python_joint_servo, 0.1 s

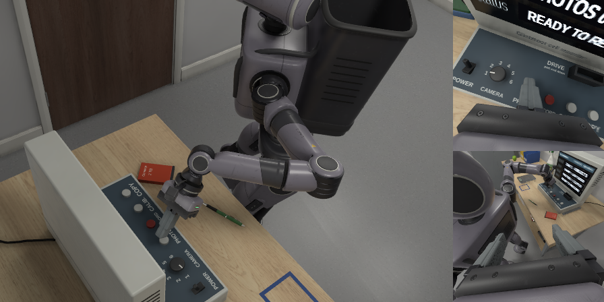R joints 101 26 -45 88 -43 92 -33, 317 -41 405, -34 75 -57, 87 48 10, 94. L joints 79 122 -75 123 -114 72 62, 271 630 110, 33 50 -80, 82 -57 -1, 0. Torso joints 355. Camera 154 1294 1153, -1 -68 -74, -99 -11 11
right.servo_j([1.767, 0.450, -0.786, 1.544, -0.758, 1.598, -0.570])
right.gripper.move(0.094)
left.servo_j([1.374, 2.127, -1.311, 2.138, -1.997, 1.262, 1.077])
left.gripper.move(0.000)
torso.move(0.355)

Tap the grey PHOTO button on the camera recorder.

left.servo_j([1.369, 2.124, -1.330, 2.141, -2.013, 1.246, 1.091])
